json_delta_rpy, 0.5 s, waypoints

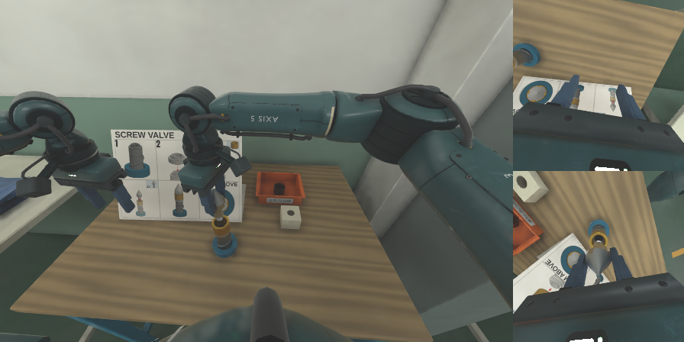R 381 113 197, 0 -1 -100, -96 29 0, 40. L 363 348 192, 0 0 -100, 9 100 0, 66. Base. Camera 116 5 495, 79 4 -61, 5 -100 0

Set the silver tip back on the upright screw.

{"right": {"position": {"x": -0.6, "y": 0.0, "z": -7.7}, "rotation": {"roll": 0.1, "pitch": 0.0, "yaw": 0.8}, "grip": 0.27}, "left": {"position": {"x": 0.1, "y": 3.9, "z": 0.5}, "rotation": {"roll": 0.3, "pitch": 0.0, "yaw": 0.0}}}
